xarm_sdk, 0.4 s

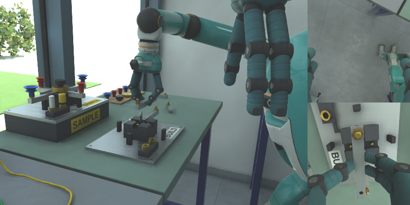R 542 11 945, 3 -2 -100, 91 -41 3, 9, tips 0 -13 144, 12 14 146, -12 14 146. L 392 465 1089, 0 0 -100, 0 -100 0, 126, tips 0 75 145, 12 -74 147, -12 -74 147. Base. Camera 497 790 1150, 2 -96 -26, -100 -3 3
right.set_servo_cartesian([541.6, 10.5, 944.5, 178.3, 0.3, 65.7])
right.set_gripper_position(63)
right.move_thumb(0.0, -12.6, 144.5)
right.move_index(11.5, 13.7, 146.4)
right.move_middle(-11.5, 13.9, 146.2)
left.set_servo_cartesian([392.0, 465.2, 1088.6, -179.9, 0.0, 0.0])
left.set_gripper_position(850)
left.move_thumb(0.0, 75.1, 145.4)
left.move_index(11.5, -74.1, 146.5)
left.move_middle(-11.5, -74.1, 146.5)
base.move(0.0, 0.0, 0.0)

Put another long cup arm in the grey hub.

right.set_servo_cartesian([578.1, 88.0, 919.4, 177.4, -0.3, 68.7])
right.set_gripper_position(0)
right.move_thumb(0.0, 16.9, 127.0)
right.move_index(11.5, -11.4, 133.2)
right.move_middle(-11.5, -11.5, 133.8)
left.set_servo_cartesian([392.1, 465.3, 1088.2, -180.0, 0.0, 0.0])
base.move(-0.2, -0.2, 0.0)
